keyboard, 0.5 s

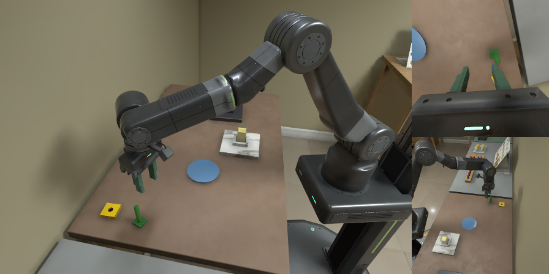R -154 525 488, 0 100 1, -49 1 -87, 45. Camera 663, 1 60 80, 100 -1 0

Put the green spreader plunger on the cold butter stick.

> a29 f32 s32 e1
